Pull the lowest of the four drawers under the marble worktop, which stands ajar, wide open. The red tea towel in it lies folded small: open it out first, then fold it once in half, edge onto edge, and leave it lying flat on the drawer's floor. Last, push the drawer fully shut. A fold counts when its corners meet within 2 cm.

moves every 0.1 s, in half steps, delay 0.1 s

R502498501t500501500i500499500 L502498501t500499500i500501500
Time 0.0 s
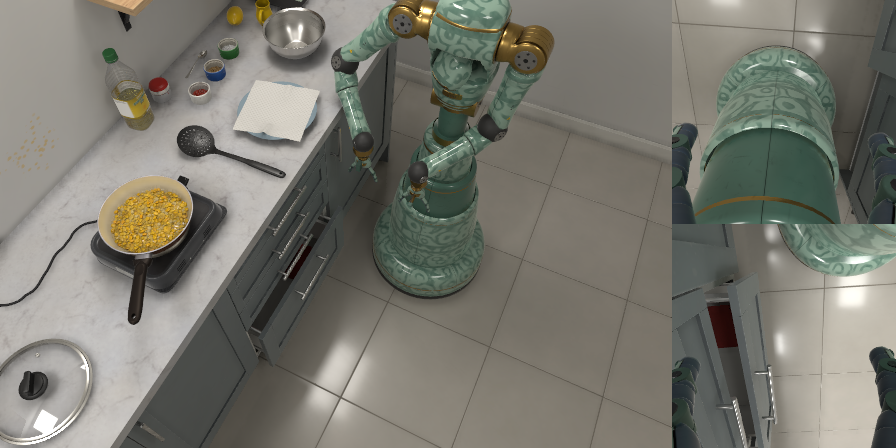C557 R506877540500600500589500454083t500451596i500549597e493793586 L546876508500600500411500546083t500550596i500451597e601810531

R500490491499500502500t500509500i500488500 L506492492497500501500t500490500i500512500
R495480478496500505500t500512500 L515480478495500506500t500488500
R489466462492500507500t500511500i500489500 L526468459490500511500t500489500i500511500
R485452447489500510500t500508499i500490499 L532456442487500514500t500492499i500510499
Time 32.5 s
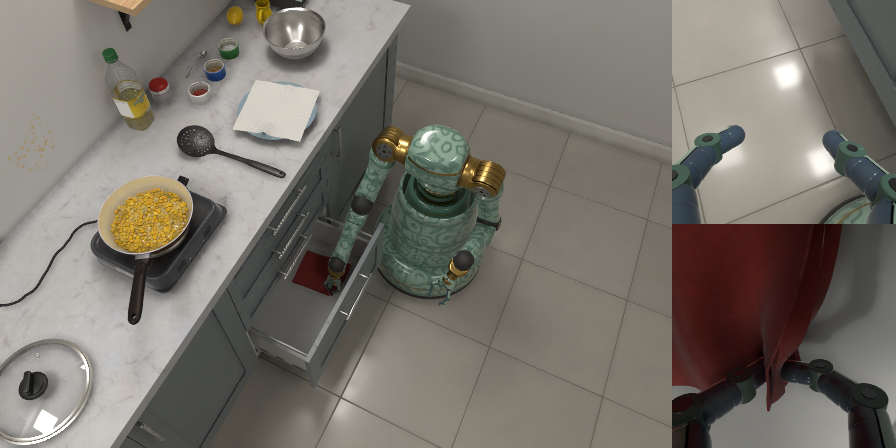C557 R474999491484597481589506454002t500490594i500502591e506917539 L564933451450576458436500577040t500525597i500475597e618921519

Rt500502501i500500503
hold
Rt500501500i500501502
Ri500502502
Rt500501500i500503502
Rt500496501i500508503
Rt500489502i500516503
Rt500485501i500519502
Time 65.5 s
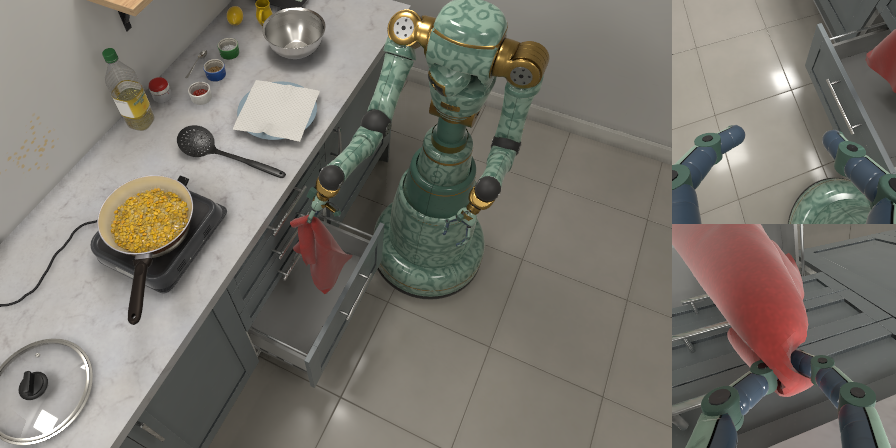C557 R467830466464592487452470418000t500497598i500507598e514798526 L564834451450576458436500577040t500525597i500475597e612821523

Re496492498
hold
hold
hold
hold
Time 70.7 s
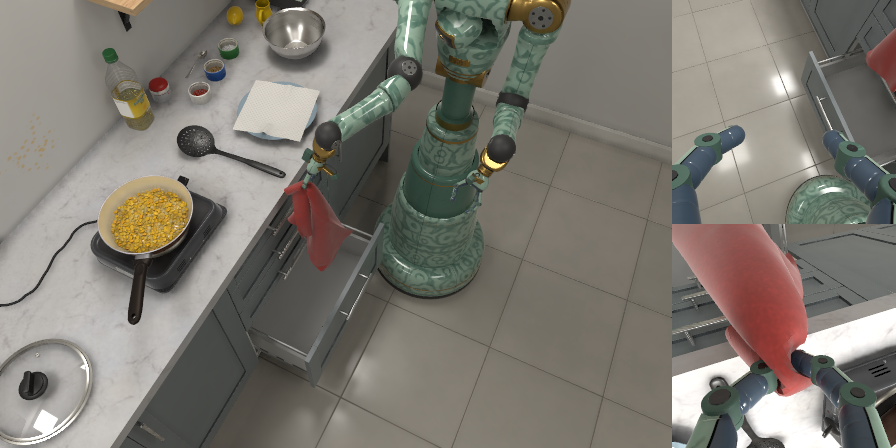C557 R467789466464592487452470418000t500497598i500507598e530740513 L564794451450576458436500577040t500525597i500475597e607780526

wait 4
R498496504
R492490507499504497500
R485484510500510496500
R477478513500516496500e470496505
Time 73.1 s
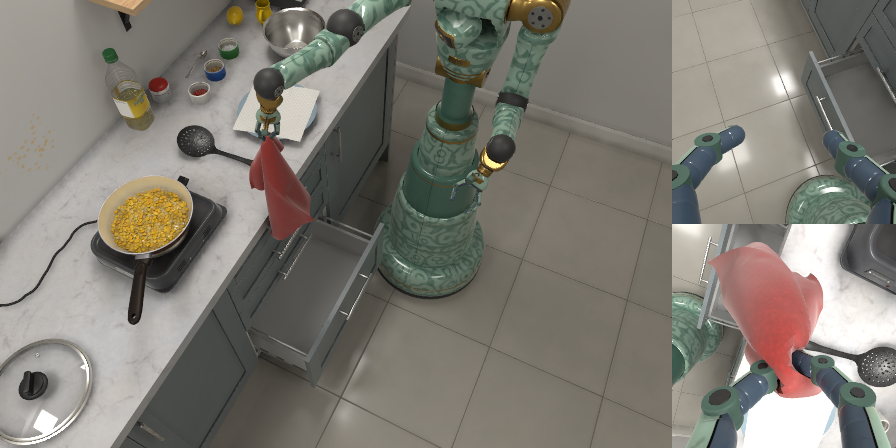C557 R446752475485599498401485503000t500497598i500507598e494708524 L564794451450576458436500577040t500525597i500475597e607780526

R524462492495514497500e511482492
R526466489495512497500e511500488
R530468486495512497500e519482490
R537466481493514496500e525474486
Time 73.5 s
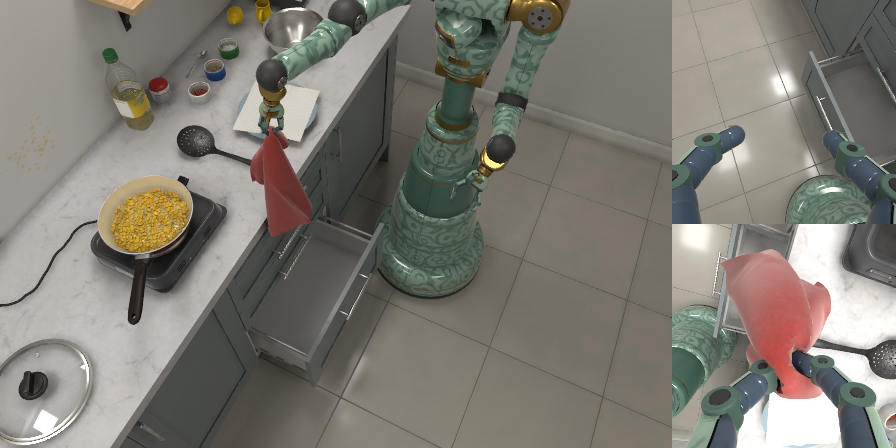C557 R450745471487599496402488514000t500497598i500507598e496703522 L564793451450576458436500577040t500525597i500475597e607780526

R535474480491512495500e518494487
R526486484493506496500e498532495
R519494494496504498500e486558501
R520496501496504498500e482564509
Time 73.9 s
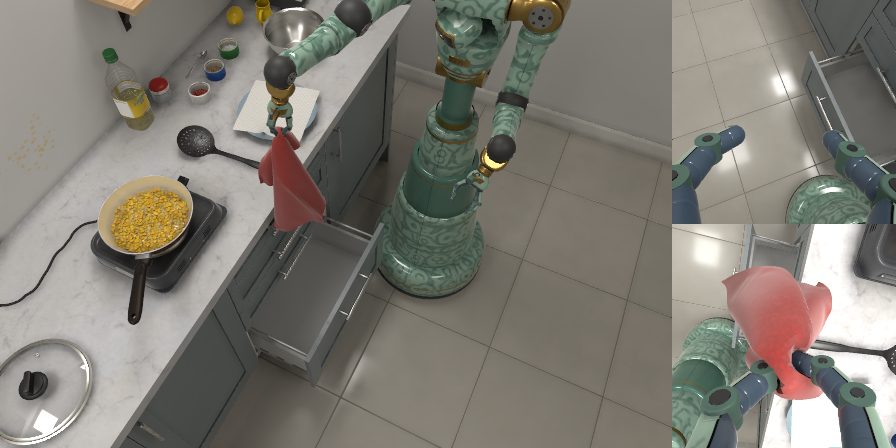C557 R455741467489599492403491520000t500497598i500507598e497708521 L564794451450576458436500577040t500525597i500475597e607780526

R529498504496504500500e479564514
R538502504496504500500e482556517
R545506505495506497500e482544522
R545510508495506497500e479536527
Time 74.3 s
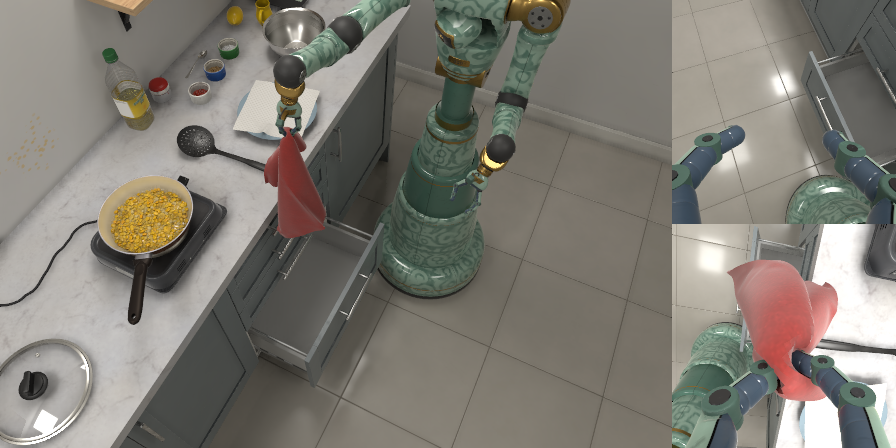C557 R462742467490599489403493524000t500497598i500507598e492721526 L564794451450576458436500577040t500525597i500475597e607780526

R545514513494506499500e477534531
R543518518494506499500e478532533
R541522521495506497500e477526535
R538524522495506497500e479522536
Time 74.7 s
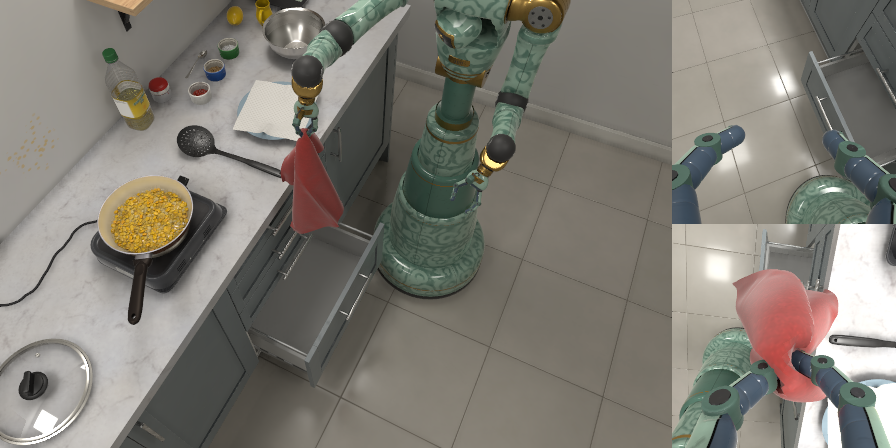C557 R471746470490599486404495529000t500497598i500507598e487728534 L564793451450576458436500577040t500525597i500475597e607780526

R536524526495506497500e480518534
R533522527496506498500e481512535
R529520527496506500500e483510532
R525518525496506500500e485506528
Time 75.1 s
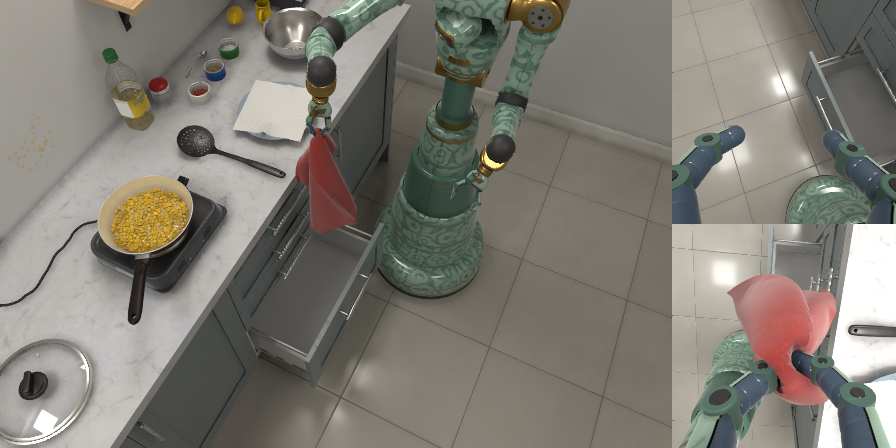C557 R478752475491598483406497533000t500497598i500507598e482732542 L564793451450576458436500577040t500525597i500475597e607780526

R524516524498506499500e487502525
R520514522498506499500e489500521
R516510517498504499500e493502517
R510506515498502499500e496502512
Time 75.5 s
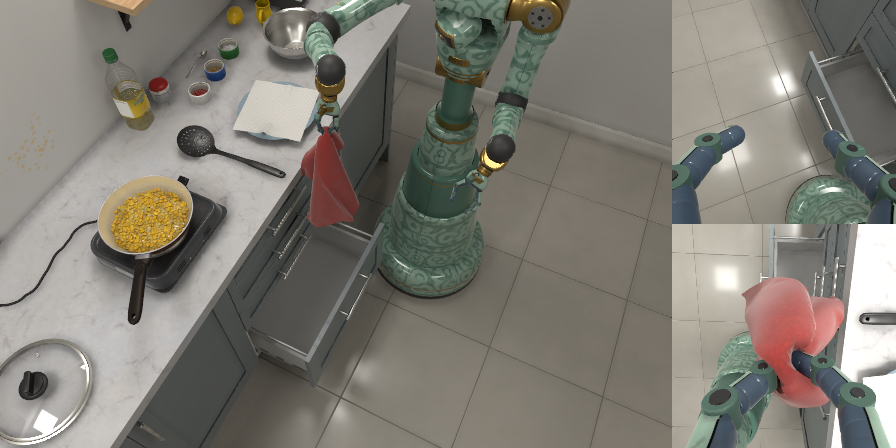C557 R481755480491598482407498537000t500497598i500507598e479732547 L564793451450576458436500577040t500525597i500475597e607780526

R509502509498502499500e497500505
R506500506
hold
hold
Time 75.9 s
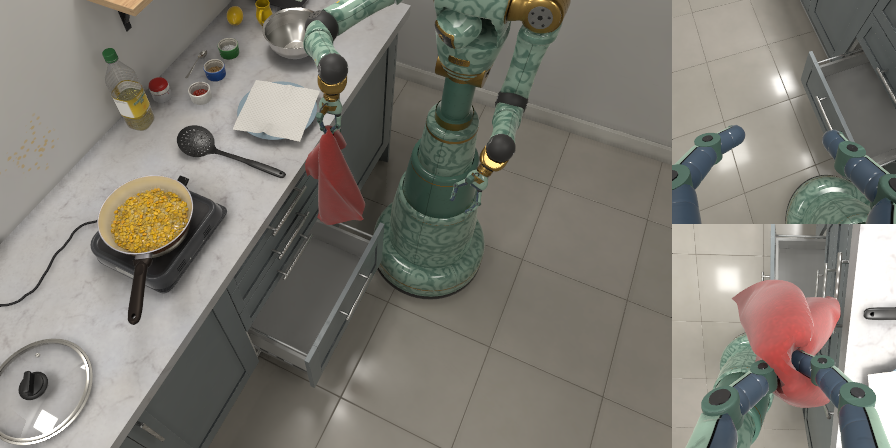C557 R482756481491598481408499538000t500497598i500507598e479732549 L564793451450576458436500577040t500525597i500475597e607780526

hold
hold
R504498502
R505498503
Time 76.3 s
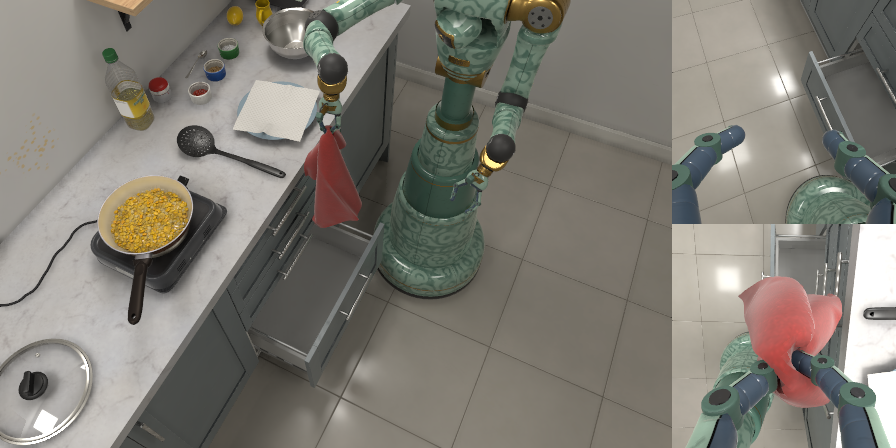C557 R482756481491598481408499538000t500497598i500507598e479732549 L564793451450576458436500577040t500525597i500475597e607780526

hold
hold
hold
hold
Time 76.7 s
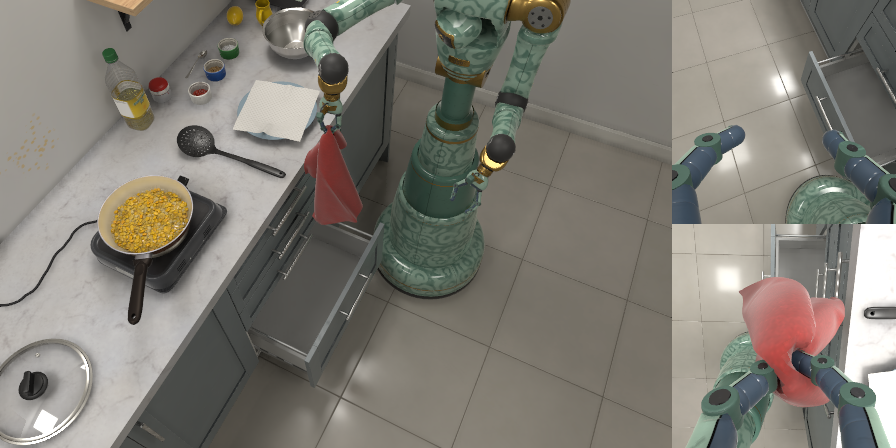C557 R483756481491598481408499538000t500497598i500507598e479732549 L564793451450576458436500577040t500525597i500475597e607780526

hold
hold
hold
hold
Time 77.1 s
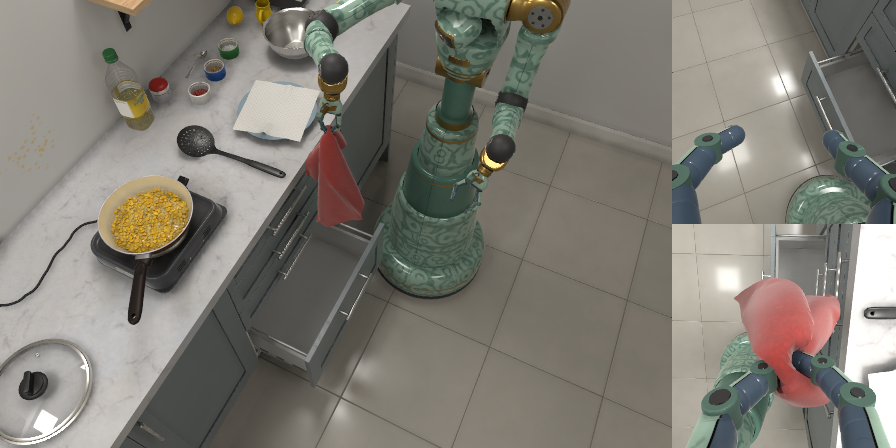C557 R482756481491598481408499538000t500497598i500507598e479732549 L564793451450576458436500577040t500525597i500475597e607780526

hold
hold
hold
hold
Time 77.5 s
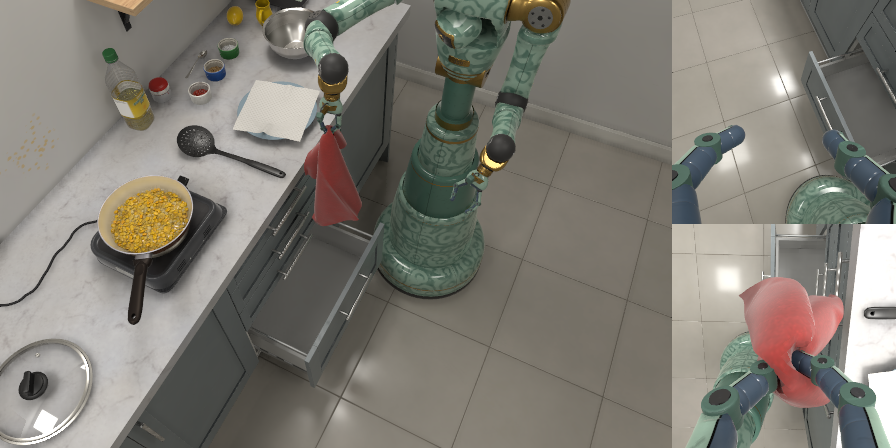C557 R482756481491598481408499538000t500497598i500507598e479732549 L564793451450576458436500577040t500525597i500475597e607780526

hold
hold
hold
hold
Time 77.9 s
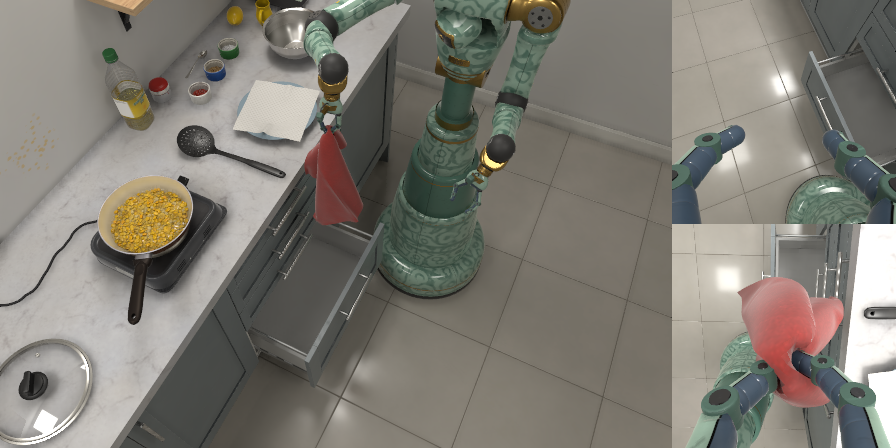C557 R482756481491598481408499538000t500497598i500507598e479732549 L564793451450576458436500577040t500525597i500475597e607780526

hold
hold
hold
hold
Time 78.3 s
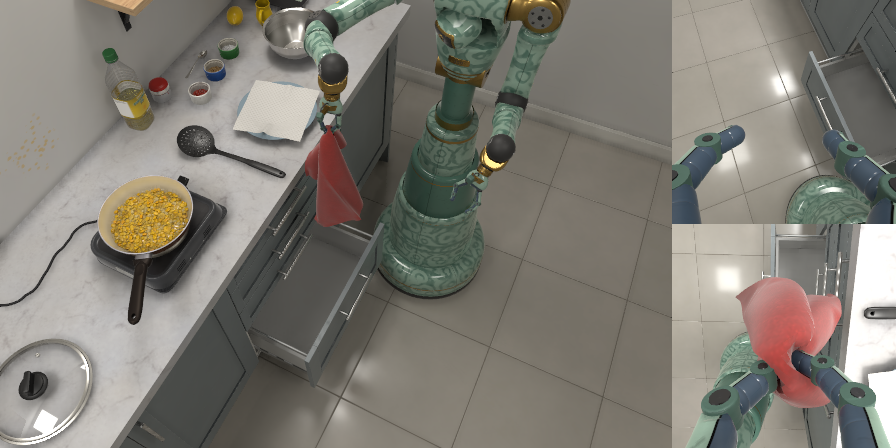C557 R482756481491598481408499538000t500497598i500507598e479732549 L564793451450576458436500577040t500525597i500475597e607780526

hold
hold
hold
hold
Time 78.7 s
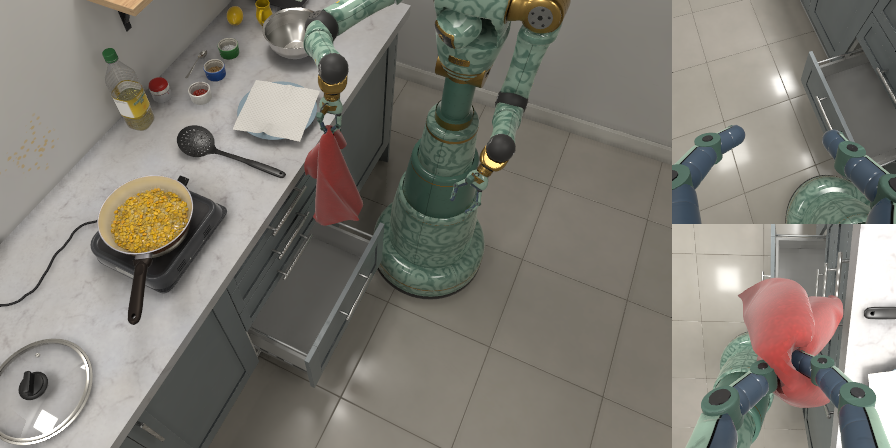C557 R482756481491598481408499538000t500497598i500507598e479732549 L564793451450576458436500577040t500525597i500475597e607780526

hold
hold
hold
hold
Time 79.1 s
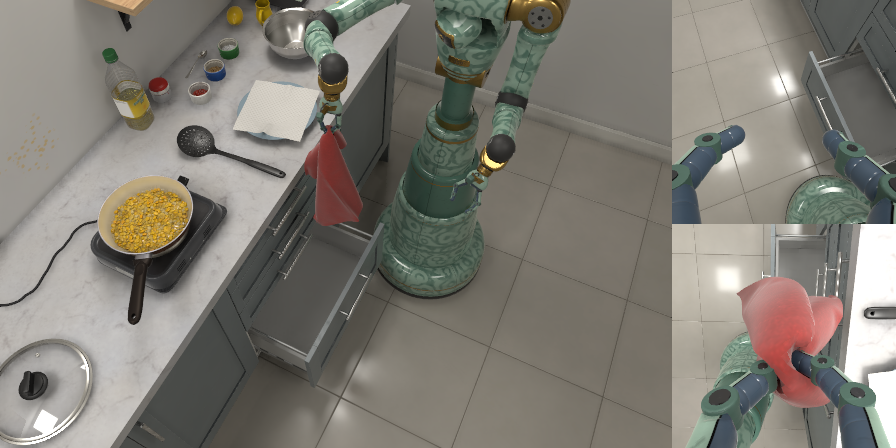C557 R482756481491598481408499538000t500497598i500507598e479732549 L564793451450576458436500577040t500525597i500475597e607780526

hold
hold
hold
hold
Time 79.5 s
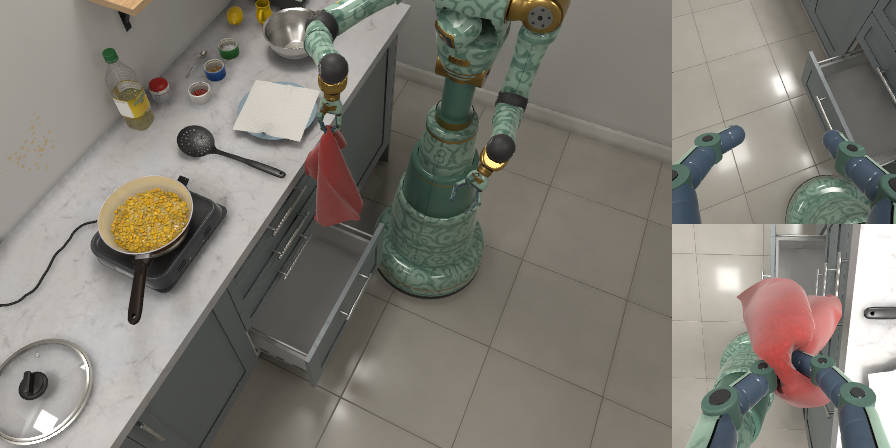C557 R482756481491598481408499538000t500497598i500507598e479732549 L564793451450576458436500577040t500525597i500475597e607780526

hold
hold
hold
hold
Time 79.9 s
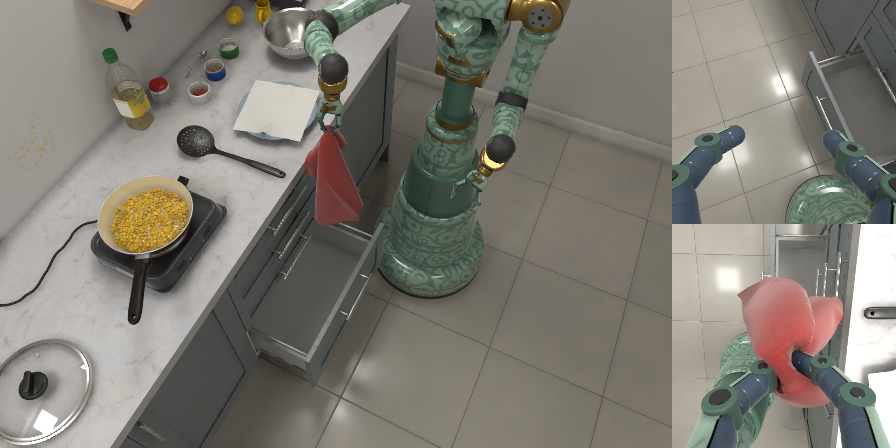C557 R482756481491598481408499538000t500497598i500507598e479732549 L564793451450576458436500577040t500525597i500475597e607780526

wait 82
L493496505497506505500t500498500i500502500
L483492511493514512500t500490498i500514497
L471488516491522520500t500497500i500503500
L462484521491530525500t500488497i500517496
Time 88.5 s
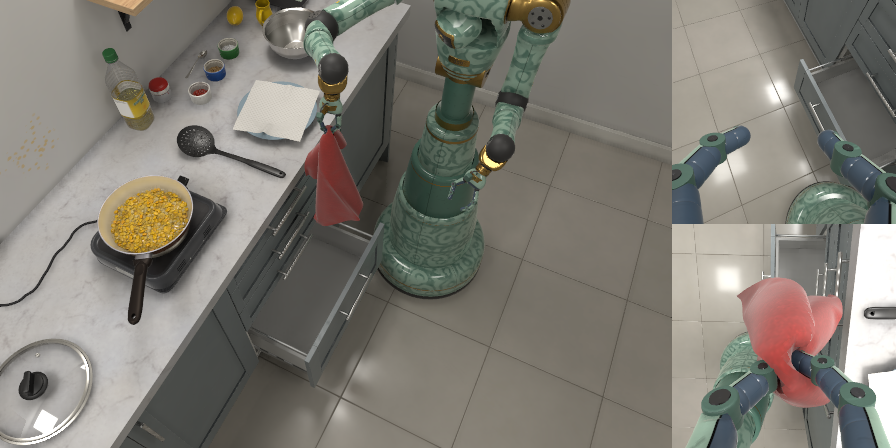C557 R483756481491598481408499538000t500497598i500507598e479732549 L560792453440570461444499583026t500519596i500482596e607780527

L457482525490534528500t500503501i500495501
L455482526487534529500i500495501
L455484526487534529500
L455484526487536529500
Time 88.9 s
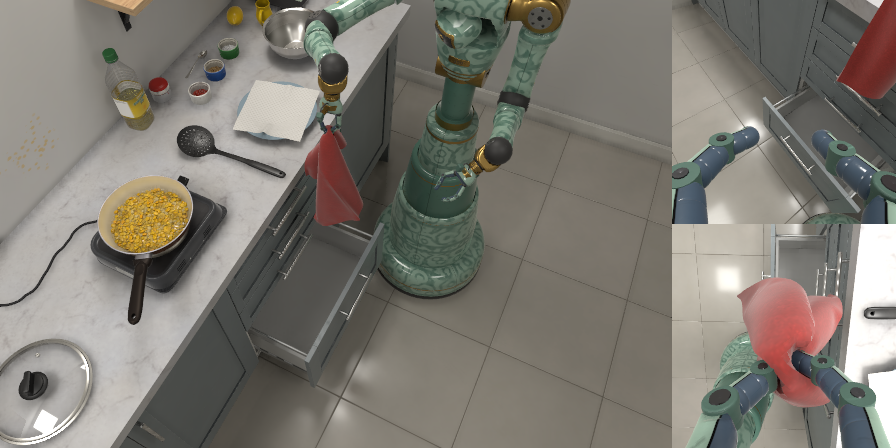C557 R482756481491598481408499538000t500497598i500507598e479732549 L549788458419552474467497595031t500521597i500480597e608780527

L452482527490536528500
L447482531493536530500
L445482539498536530500
L443484544500536530500
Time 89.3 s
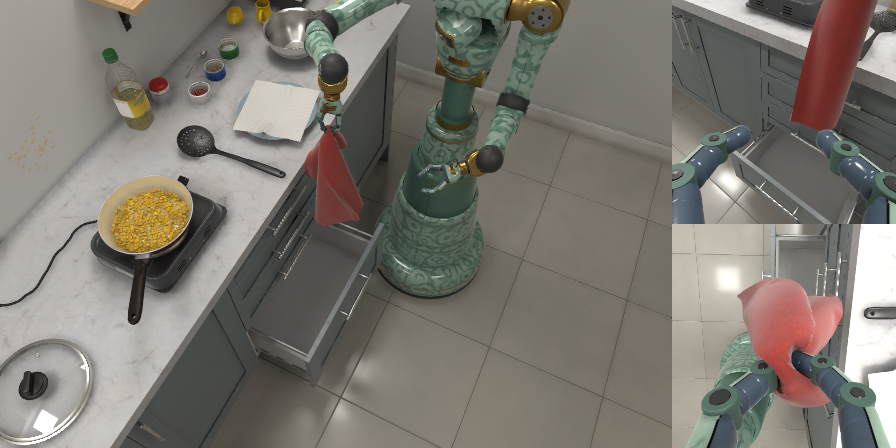C557 R483756481491598481408499538000t500497598i500507598e479732549 L537784465405531495495498600033t500522597i500478597e606779524

L442484546502536530500
L442484546504536531500
L445484543503534529500
L450486539503530524500
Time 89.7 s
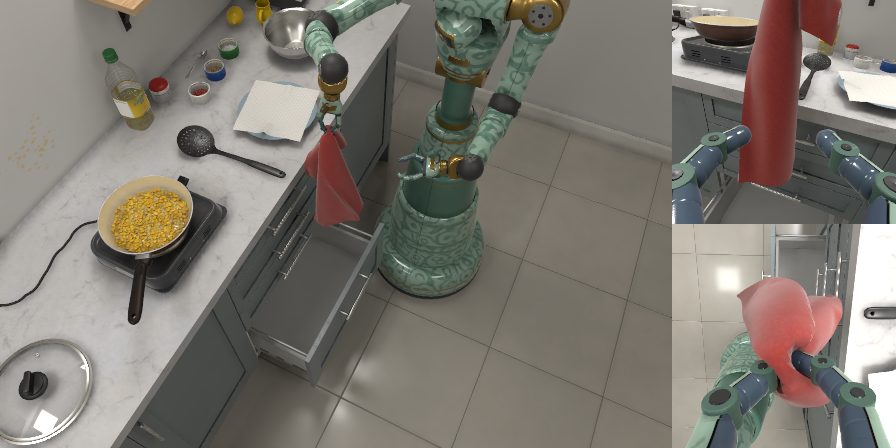C557 R482756481491598481408499538000t500497598i500507598e479732549 L524781475403509521521499598033t500522597i500478597e599777520

L464490529502522517500
L481492519501514512500
L493494510
hold
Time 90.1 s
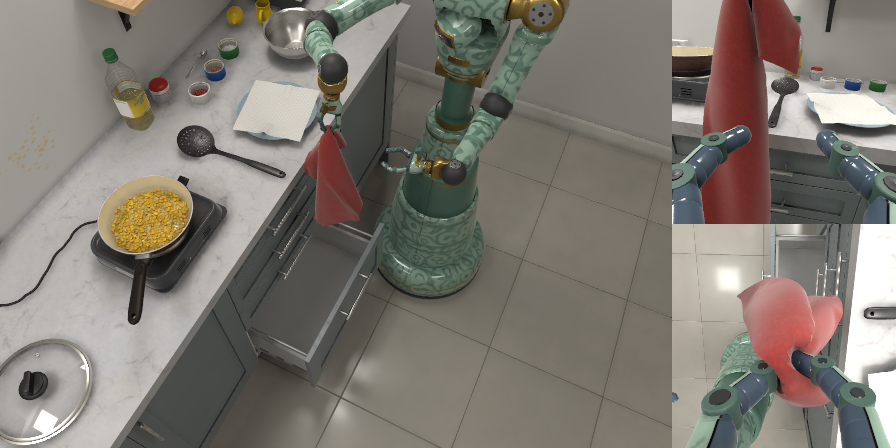C557 R482756481491598481408499538000t500497598i500507598e479732549 L518779479405500533533500595033t500522597i500478597e594776518

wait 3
L504500500
hold
L506498501
hold
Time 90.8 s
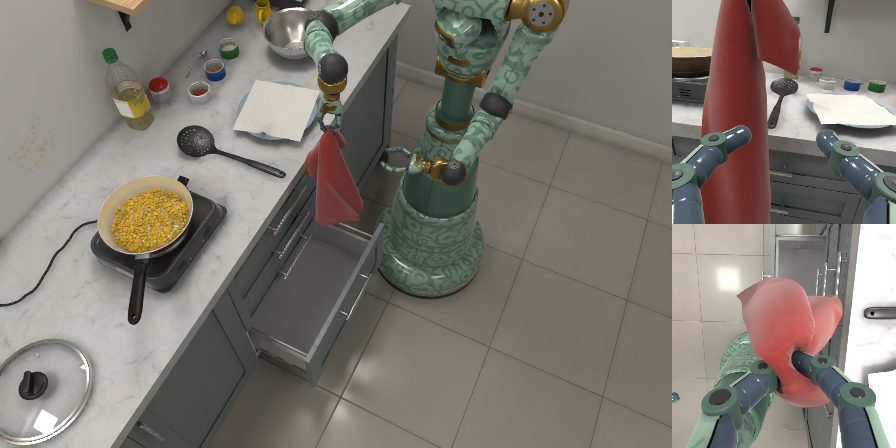C557 R482756481491598481408499538000t500497598i500507598e479732549 L518779479405500533533500595033t500522597i500478597e594776518

hold
hold
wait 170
L501498503496498503500i500501500
R505496503 L500496504490496506500
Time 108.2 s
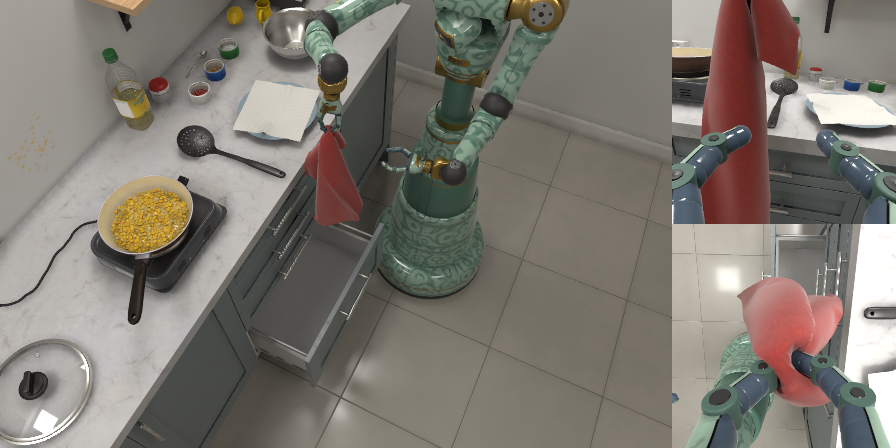C557 R482756481491598481408499538000t500497598i500507598e479732549 L518779479405500532532501595033t500522597i500478597e594776519

R506492506 L498492508483494511500
R505490507 L495490509476492515500
R505488507 L492488511467488519500
R507486508 L490486515458484523500e503506520
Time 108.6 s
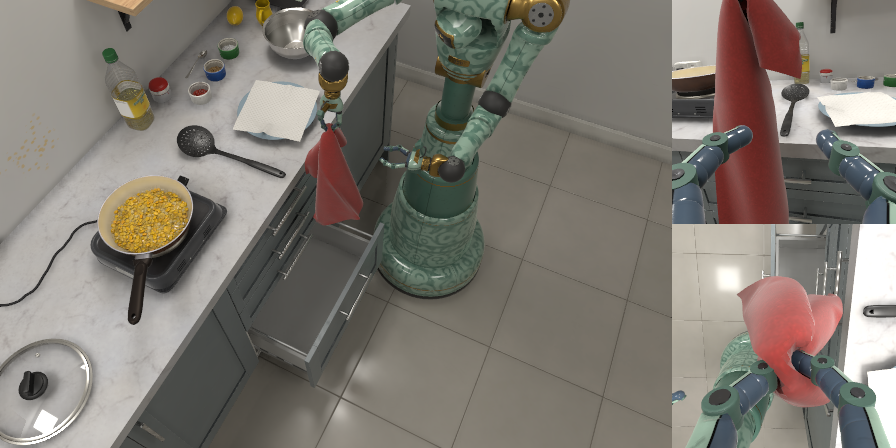C557 R483754482491598481407499538000t500497598i500507598e478732549 L517778481404495526525521595032t500522597i500479597e593777523

R509484509 L489486517455482526500e516506513
R509484509 L489486517454482528500e517506507
R509484509 L488486519454482528500e511504506
R507484508 L488486519454482528500e503502508
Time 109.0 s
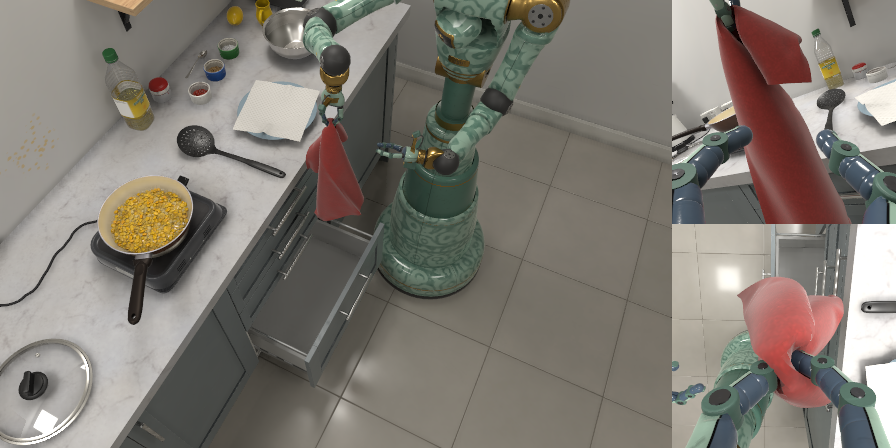C557 R484751484491598481408499538000t500497598i500507598e478731550 L513775484403484517505556583032t500522597i500479597e597778525

R506484510 L487484516453482529500e498500504
R508484511e495486502 L487484516453480529500e498500499
R509484509e494482503 L488486519452480527500e498498495
R509484509e495482502 L488486519452482527500e493496492
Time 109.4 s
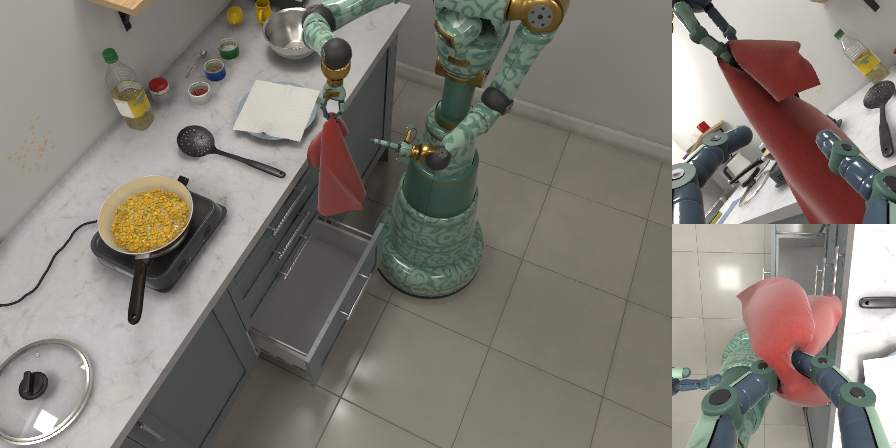C557 R485748485491598481408499538000t500497598i500507598e477728551 L510772488406469511481580557032t500522597i500479597e597778526

R509484509e496484503 L487486516452482527500e488494489
R506484510e496486503 L487486516452482527500e483494489
R508484511e496486503 L487484516451482528500e479492489
R509484509e496484503 L487484516453482529500e477490483
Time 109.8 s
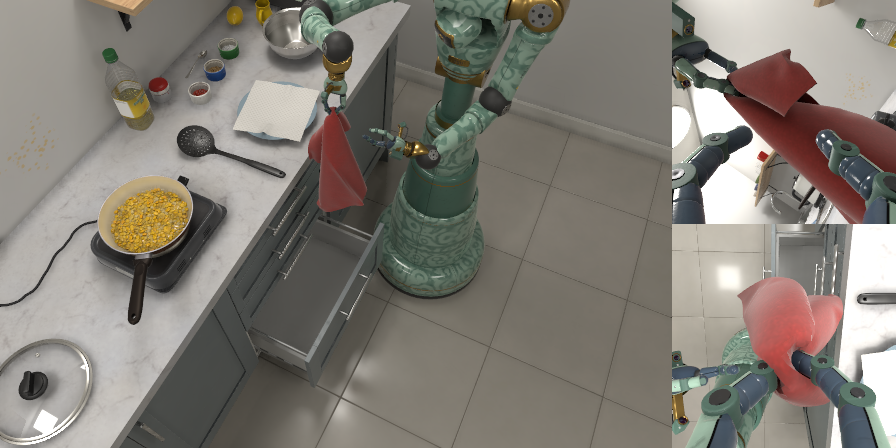C557 R486745487491598481407499538000t500497598i500507598e475725553 L507769491412455513458588522032t500522597i500479597e594777524

R509484509e496484503 L487484516454482528500e474488484
R509484509e496484503 L487486516454482528500e472486485
R507486508e496486503 L490486515457482525500e473486483
R505488507e498486499 L492488511465486520500
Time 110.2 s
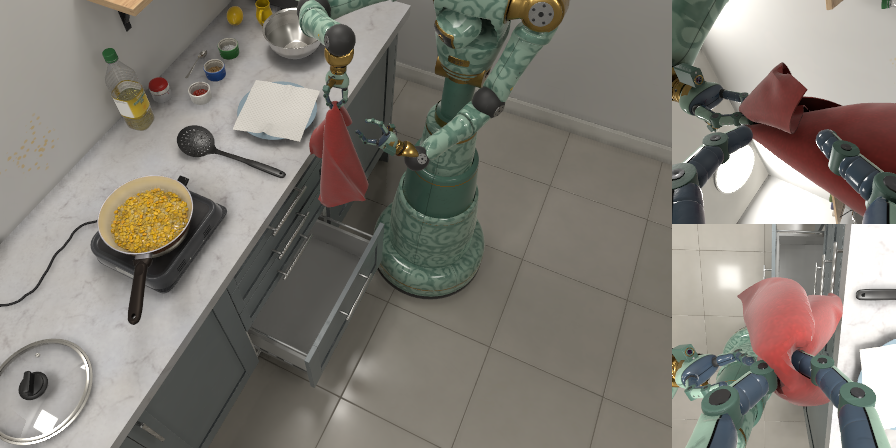C557 R487742489491598481407499538000t500497598i500507598e474722554 L503766494420443519441579487032t500522597i500479597e589775521

R506490506 L495490509475490514500
L499492506484494509500
R505496503 L500494504490496506500
R505496503 L501496503493498505500e494492490
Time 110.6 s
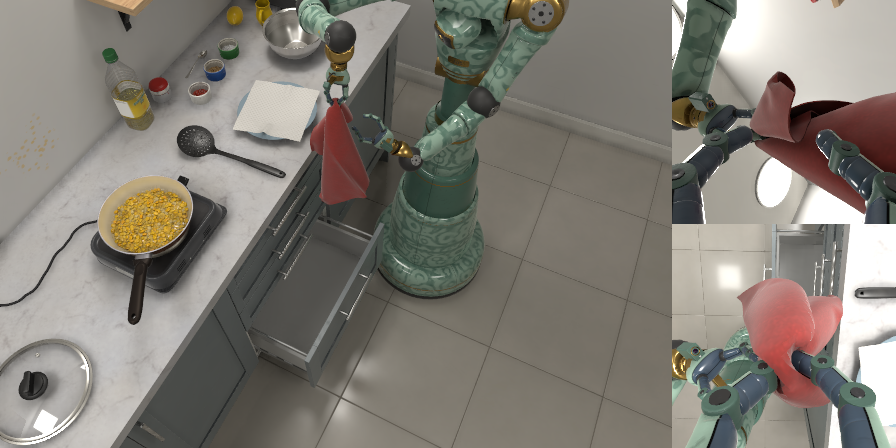C557 R487741489491598481408499538000t500497598i500507598e474721554 L502764495423440523436572473032t500522597i500479597e586773520

L503498504495498502500
L504498502
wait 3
R504498502
hold
hold
